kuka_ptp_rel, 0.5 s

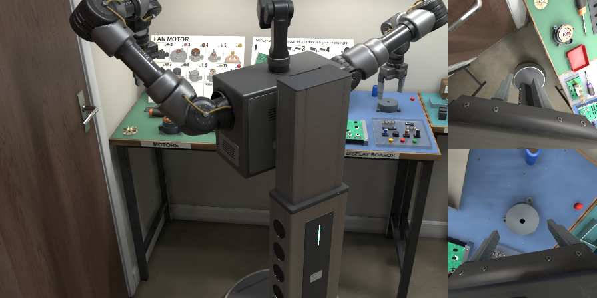R joints 17 115 -46 100 -59 19 92, 249 -699 75, 0 1 -100, 0 -100 -1, 100. L joints 151 35 -125 116 -73 44 -10, 428 277 310, 1 0 -100, 13 -99 0, 39. Torso joints 656. Base. Camera -1075 785 962, 76 -40 -51, -49 -87 -4

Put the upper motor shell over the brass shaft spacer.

R: PTP_REL {A1 0.20, A2 -0.16, A3 -0.69, A4 -0.01, A5 0.52, A6 -0.23, A7 -0.07}
L: PTP_REL {A1 -0.22, A2 0.46, A3 0.21, A4 0.77, A5 0.26, A6 -0.39, A7 0.66}
